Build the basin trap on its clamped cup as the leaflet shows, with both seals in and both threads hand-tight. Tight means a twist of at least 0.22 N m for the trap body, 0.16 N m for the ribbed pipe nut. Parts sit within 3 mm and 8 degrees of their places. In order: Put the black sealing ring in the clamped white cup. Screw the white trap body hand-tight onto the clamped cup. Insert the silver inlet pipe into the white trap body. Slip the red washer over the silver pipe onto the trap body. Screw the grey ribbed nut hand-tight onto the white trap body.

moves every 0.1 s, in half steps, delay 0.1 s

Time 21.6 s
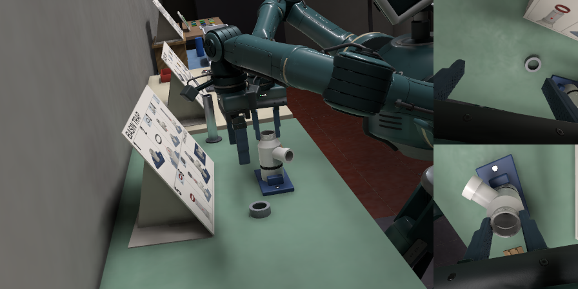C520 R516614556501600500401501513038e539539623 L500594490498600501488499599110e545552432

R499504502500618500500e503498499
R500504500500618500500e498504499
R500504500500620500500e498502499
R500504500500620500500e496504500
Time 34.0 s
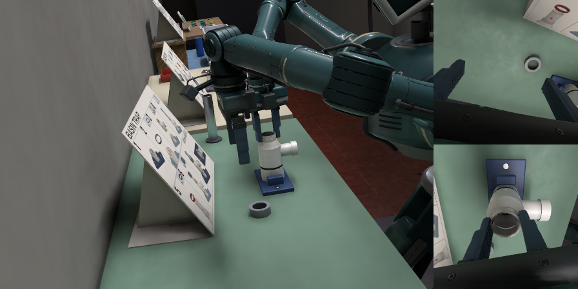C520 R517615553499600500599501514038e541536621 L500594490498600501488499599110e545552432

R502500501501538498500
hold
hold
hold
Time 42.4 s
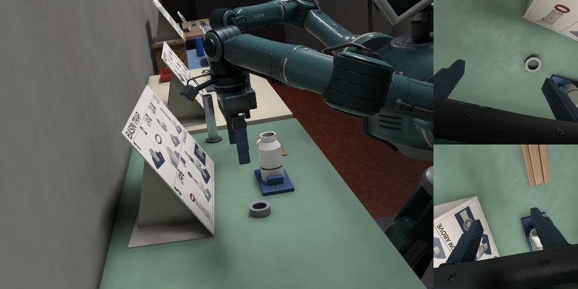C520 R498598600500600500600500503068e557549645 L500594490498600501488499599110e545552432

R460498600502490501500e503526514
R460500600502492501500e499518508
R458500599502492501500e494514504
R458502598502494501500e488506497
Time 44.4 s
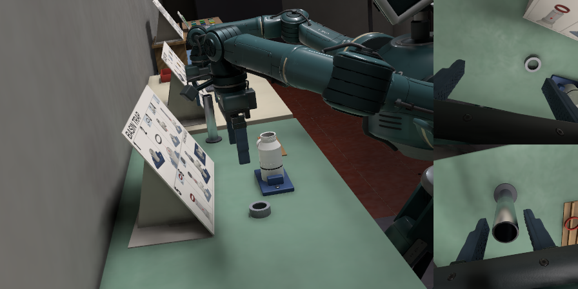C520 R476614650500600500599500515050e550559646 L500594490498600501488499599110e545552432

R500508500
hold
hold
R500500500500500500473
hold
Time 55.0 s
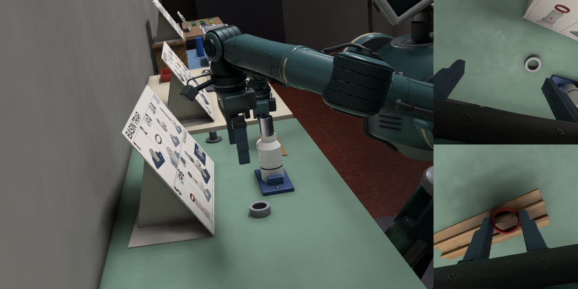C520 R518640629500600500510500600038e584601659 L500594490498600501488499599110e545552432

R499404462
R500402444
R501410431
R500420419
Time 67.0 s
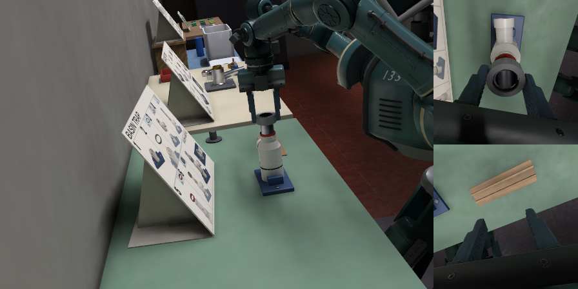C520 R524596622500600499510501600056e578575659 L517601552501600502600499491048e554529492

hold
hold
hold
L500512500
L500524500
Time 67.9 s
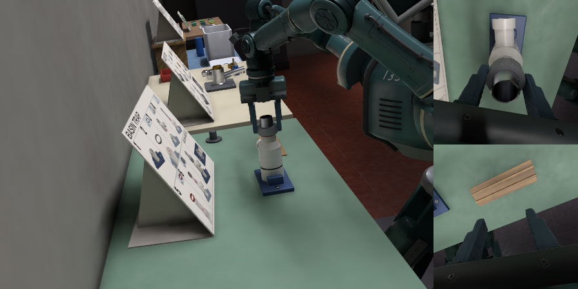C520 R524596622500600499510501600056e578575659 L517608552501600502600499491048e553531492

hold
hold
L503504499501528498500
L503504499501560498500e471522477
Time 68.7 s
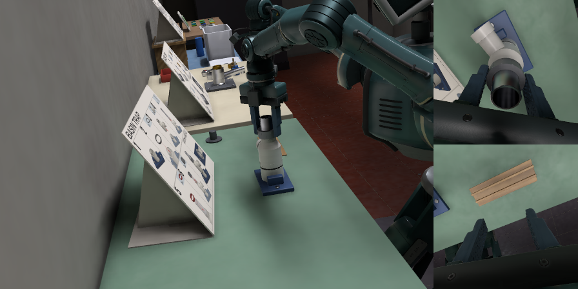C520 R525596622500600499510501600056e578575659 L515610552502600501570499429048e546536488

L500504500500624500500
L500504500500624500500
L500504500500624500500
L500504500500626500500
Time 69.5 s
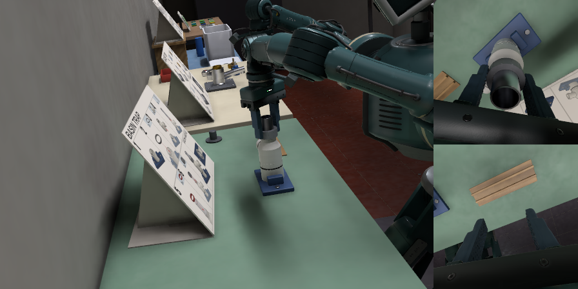C520 R524596622500600499510501600056e578575659 L514610556500600498416499446048e536549482

L500502500500624500500
L500502500500622500500e491520496
L500502500500624500500
L500502500500626500500e493516497
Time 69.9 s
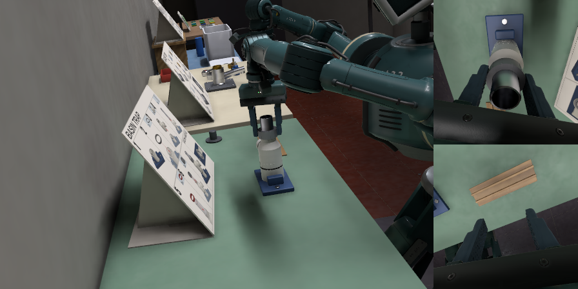C520 R525596622500600499510501600056e578575659 L516610556498600498410499543048e533556481

L500502500500624500500
L500502500500624500500e494514498
L500502500500624500500
L500502500500624500500
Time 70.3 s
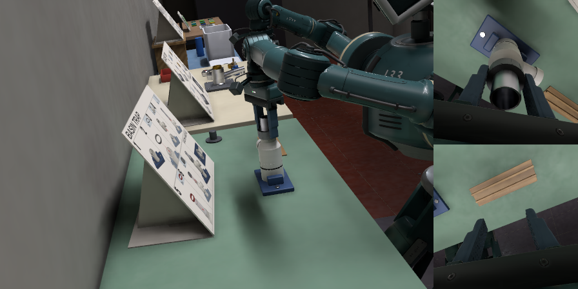C520 R524596622500600499510501600056e578574659 L518610556498600500465499594048e532558481

L500502500500624500500
L500502500500624500500
L500502500500624500500
L500502500500620500500
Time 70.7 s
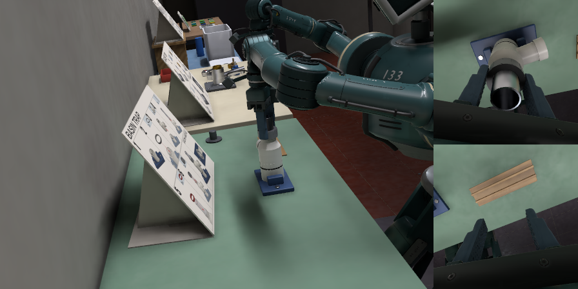C520 R525596622500600499510501600056e578574659 L518610553499600502562499579048e531563481

L500504500500596500500
L500504500500572500500
L500504500500540500500
hold
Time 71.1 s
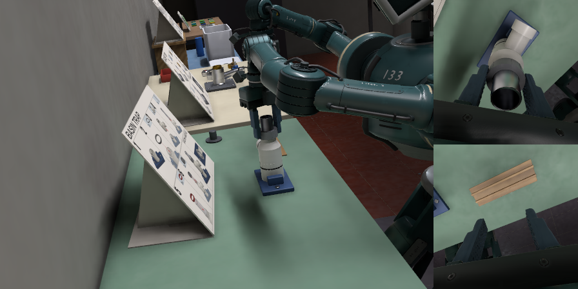C520 R525596622500600499510501600056e578574659 L517610552500600502593499536048e530565481

hold
hold
L501504498501484498514
L501502498501464498513
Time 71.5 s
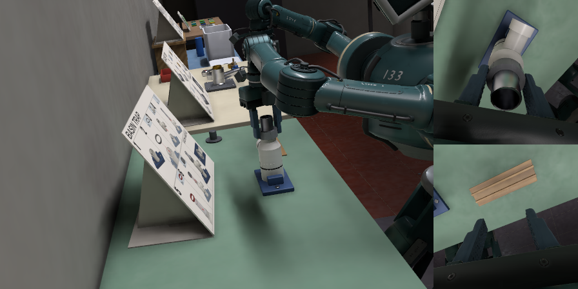C520 R525596622500600499510501600056e578574659 L517610552500600502593499536048e530565481

L500502500500438500500
L500498500500416500500e504482500
L500500500500400500500
L498500499500390500500
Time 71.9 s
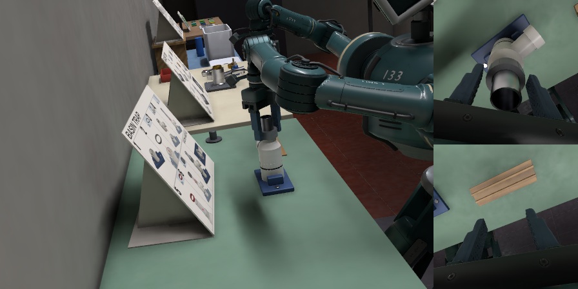C520 R525596622500600499510501600056e578574659 L518610553499600502565499576061e530564481

L500500500500384500500
L500500500500382500500
L500500500500382500500
L500498500500382500500e508476501
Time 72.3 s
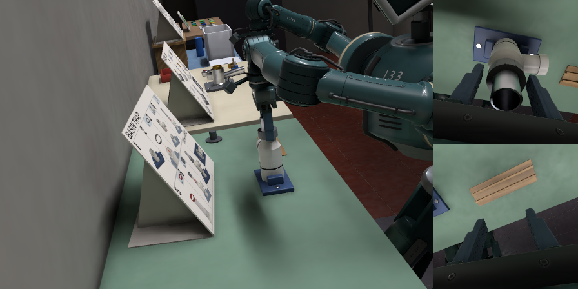C520 R525596622500600499510501600056e578575659 L518610555498600501487499599061e531560481

L500500500501382498500
L500500500500384500500
L498500499500382500500
L500498500500382500500
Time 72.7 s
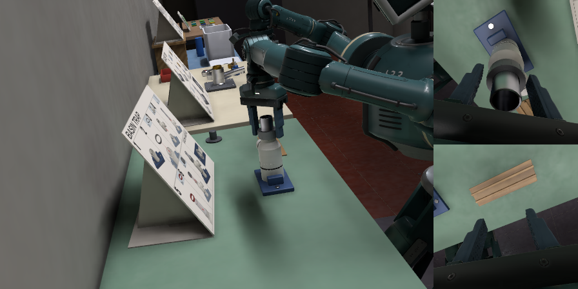C520 R524596622500600499510501600056e578575659 L516610556498600498411499546061e533555481

L500498500500384500500e513474501
L500500500500384500500
L500500500500384500500
L500500500500382500500
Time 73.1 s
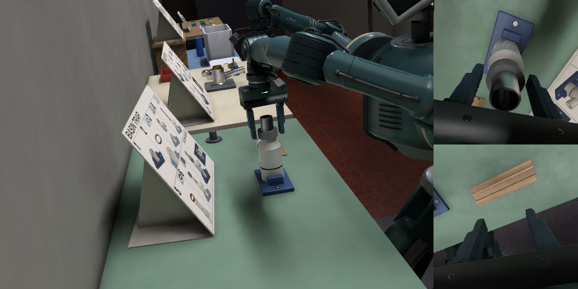C520 R525596622500600499510501600056e578575659 L515610556500600498404499473061e535551481

L500500500500382500500e518470510
L500500500500384500500
L500500500500382500500
L500500500500382500500
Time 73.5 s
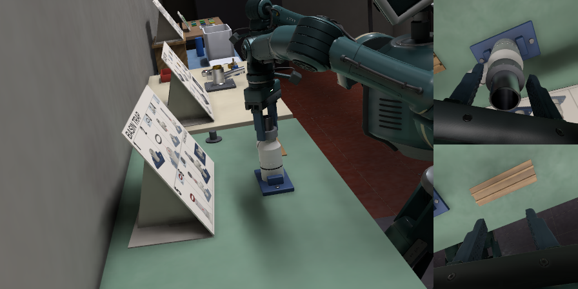C520 R525596622500600499510501600056e578575659 L514610554502600498457499410061e539545483

L500498500500384500500
L500498500500386500500
L500500500500406500500
L500500500500430500500
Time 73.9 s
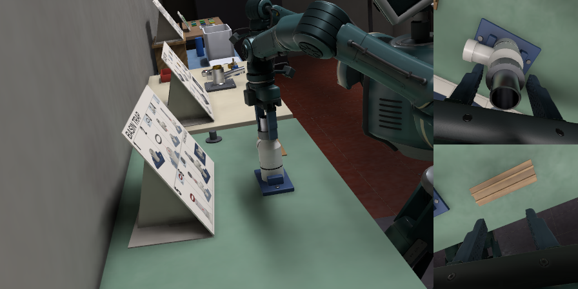C520 R525596622500600499510501600056e578575659 L514610552502600500538499407061e543540485

L500500500500464500500
L500500500500488500500
hold
hold
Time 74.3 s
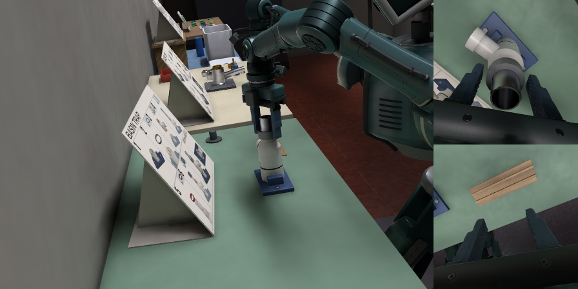C520 R524596622500600499510501600056e578575659 L515610552502600501559499419061e545538487

L500500500500516500479
L500500500500536500500
L500500500501560498500e489512495
L502500501499582497500
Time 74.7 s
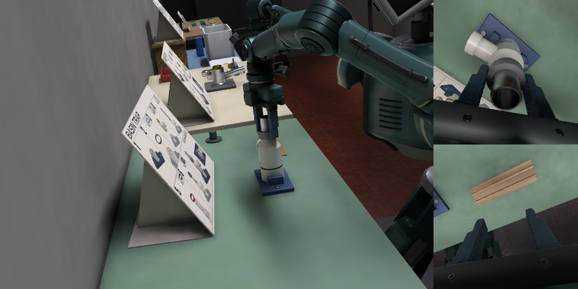C520 R524596622500600499510501600056e578575659 L514610553502600500543499410048e544539486

L502500501500600500500
L502500501500612500500
L502500501500616500490
L502500501500616500500
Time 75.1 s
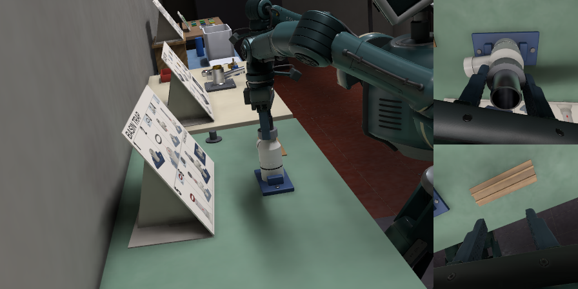C520 R524596622500600499510501600056e578575659 L514610554502600499471499404048e540543484

L502500501500618500500
L503500499500618500500
L501500498500616500500e488522493
L501500498500616500500
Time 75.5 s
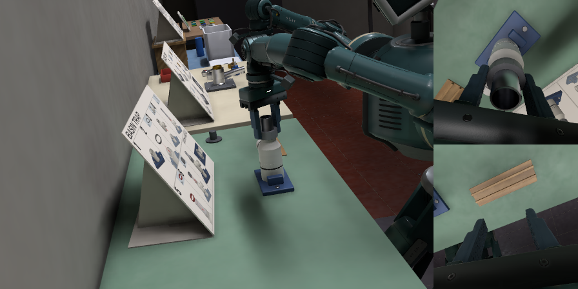C520 R524597622500600499510501600056e578575659 L514610556500600498409499459048e536550482

L501500498500616500500
L501500498501620498500
L501500498501620498500
L501500498500616500500
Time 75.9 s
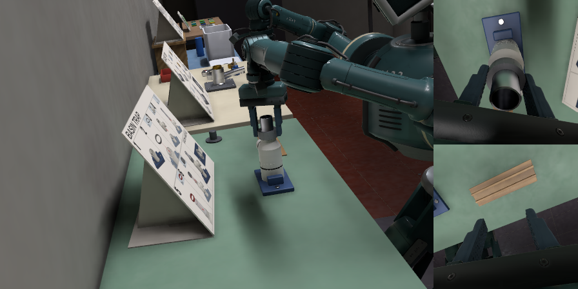C520 R524596622500600499510501600056e578575659 L516610557498600498409499542048e534555481

L500500500500618500500e494516499
L500500500501616498500
L500500500500618500500
L498500499500616500500
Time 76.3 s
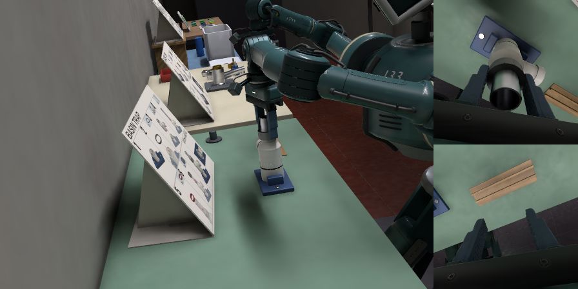C520 R525596622500600499510501600056e578575659 L518610556498600500471499596048e532559481

L498500499500618500500
L500500500500616500500
L500500500500618500500
L500500500500614500500
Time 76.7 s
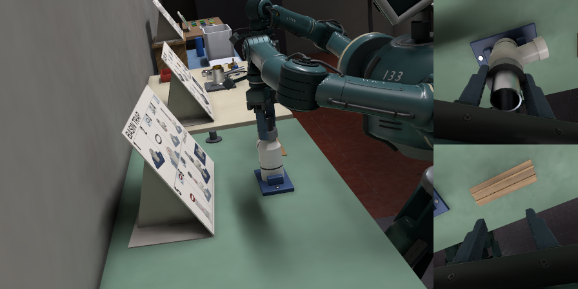C520 R524596622500600499510501600056e578575659 L518611554499600502553499585048e531563481

L500502500500596500500
L500502500500570500500
L499502502500538500500
hold
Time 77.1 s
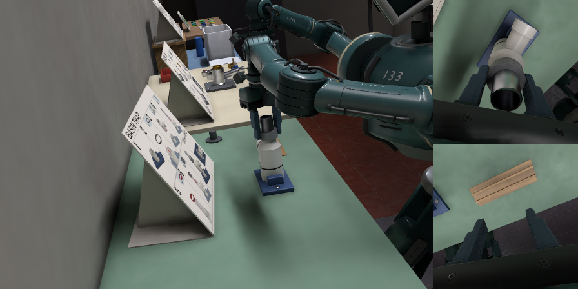C520 R524596622500600499510501600056e578575659 L517611552500600502593499536048e530566481

hold
hold
L500500500500484500515
L500500500500466500513
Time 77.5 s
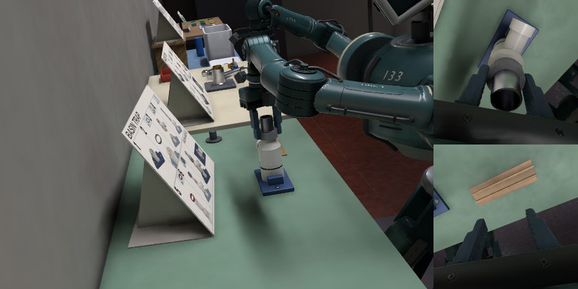C520 R525596622500600499510501600056e578575659 L517611552500600502593499537048e530566481

L499500502500440500500
L499500502500418500500e504484500
L500500500500398500500
L500500500500390500500
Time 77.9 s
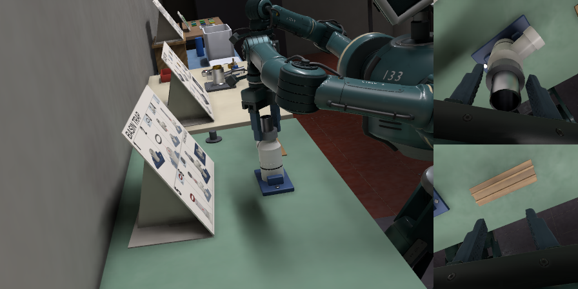C520 R525596622500600499510501600056e578575659 L518611554499600502557499582061e531563481

L500500500500384500500
L500500500500382500500
L502500501500384500500
L500500500500384500500
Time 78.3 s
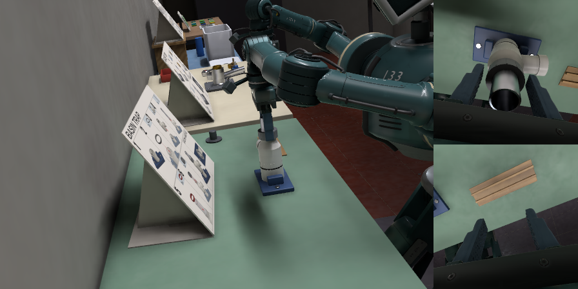C520 R524596622500600499510501600056e578575659 L518611555498600500486499599061e531561481

L500500500500384500500e509476499
L500498500500382500500
L501500498500382500500
L500500500500382500500
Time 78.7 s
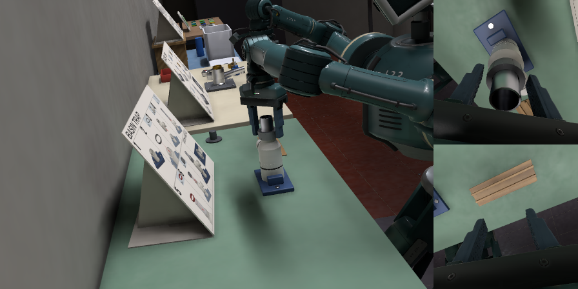C520 R525596622500600499510501600056e578575659 L517611556498600498417500555061e533556481

L500500500500384500500
L500500500500384500500
L500500500500382500500e514472504
L500500500500384500500
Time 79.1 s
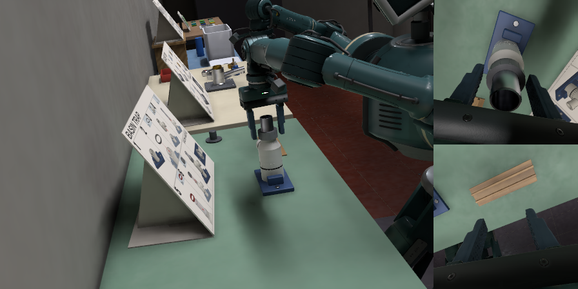C520 R524596622500600499510501600056e578575659 L515611556500600498404500473061e535552482

L500500500500384500500
L500500500500384500500
L500498500500382500500
L500498500500382500500e522468514
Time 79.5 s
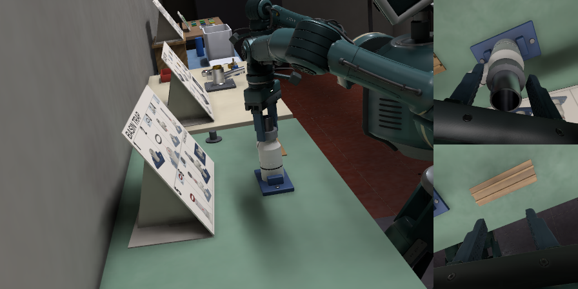C520 R524596622500600499510501600056e578575659 L514611554502600499457499410061e538547483

L500500500498384499500
L500500500498386499500
L500500500500406500500
L501500498500432500500
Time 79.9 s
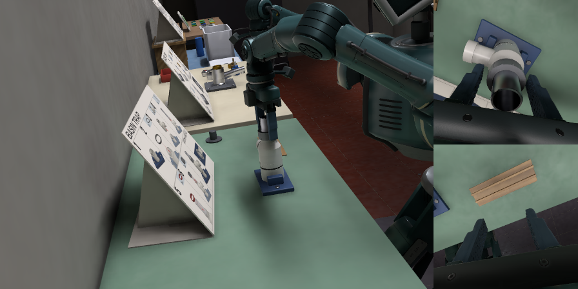C520 R524596622500600499510501600056e578575659 L514611553503600500544499410061e543539486

L500500500500464500500
L500500500500486500500
L500500500
hold
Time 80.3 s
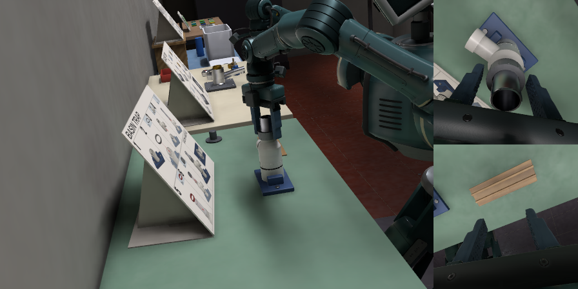C520 R524596622500600499510501600056e578575659 L515611552503600501558499419061e544538487

L500500500500504500479
L500500500500516500500
L500500500500534500500
L500500500500560500500
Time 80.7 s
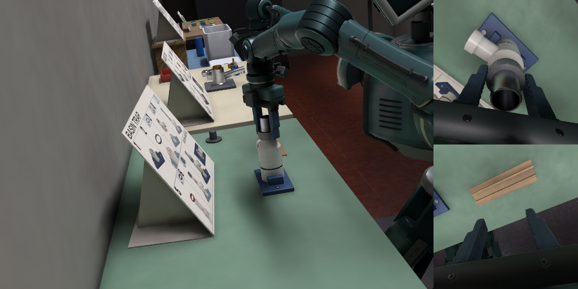C520 R524596622500600499510501600056e578575659 L515611552503600501552499414049e544539487

L500500500500582500500
L500500500500600500500
L500500500500612500500
L500500500500616500500
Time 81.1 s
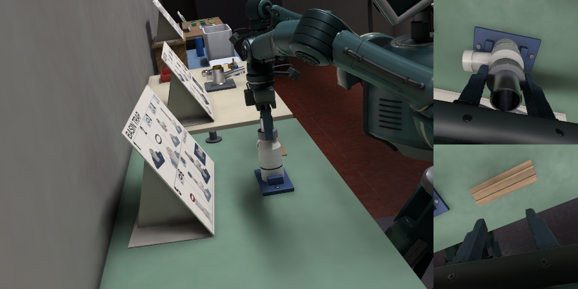C520 R524596622500600499510501600056e578575659 L514611554502600499491499400049e541543485

L500500500500616500500e485522494
L500500500500618500500
L500500500500618500500
L500500500500618500500
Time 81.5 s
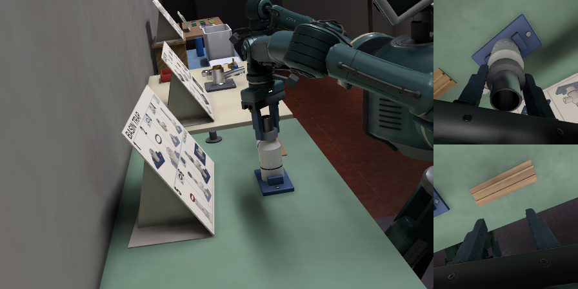C520 R524596622500600499510501600056e578575659 L514611555501600497419499441048e537548483

L500500500500618500500
L500500500500616500500
L500500500500616500500
L500500500500616500500
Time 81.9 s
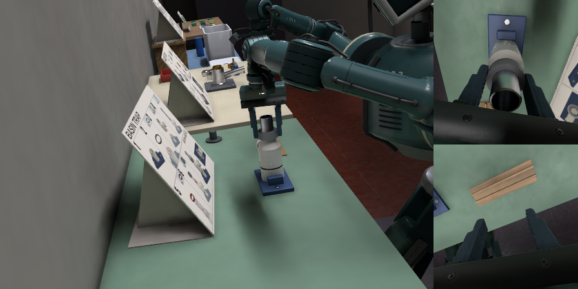C520 R524596622500600499510501600056e578575659 L516611556498600498403499522048e534554481

L500500500500616500500e494514499
L500500500500616500500
L500500500500618500500
L500500500500618500500
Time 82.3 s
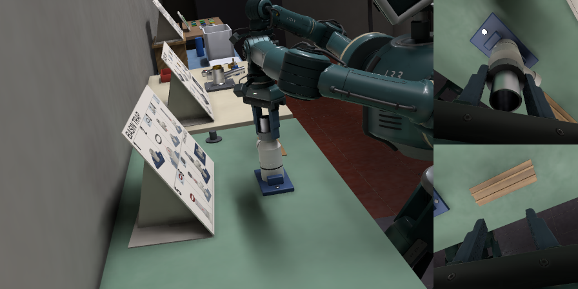C520 R524596622500600499510501600056e578575659 L518611556497600500462499593048e532559481

L500500500500616500500
L500500500500616500500
L500500500500618500500
L500500500500616500500
